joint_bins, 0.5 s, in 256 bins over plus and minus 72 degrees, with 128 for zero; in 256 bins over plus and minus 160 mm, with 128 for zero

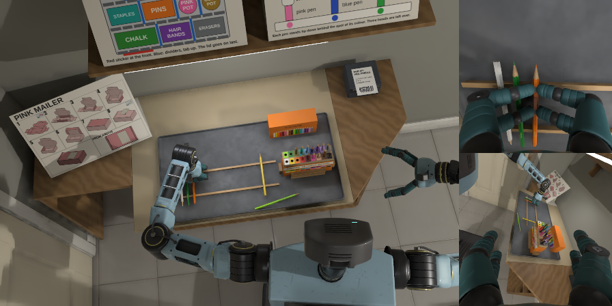R joints 9 61 21 129 -54 80 -156, 356 -180 318, 15 88 -45, 87 10 49, 112, tips 19 -66 131, 19 66 131, -19 66 131, -19 -66 131. L joints 30 75 -38 93 -105 84 -68, 433 467 7, -1 3 -100, 17 -98 -3, 1, tips 19 8 109, 19 -9 110, -19 -9 110, -19 8 110. Torso joints 606. Base. Camera -169 115 1729, 38 12 -92, 6 -99 -10

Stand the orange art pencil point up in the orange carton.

128 128 128 128 128 128 128 255 128 128 128 128 128 128 128 128 128 128 128 128 128 130 129 130 129 129 129 0 128 127 127 128 130 126 128 129 126 128 127 126 128 128 128 128
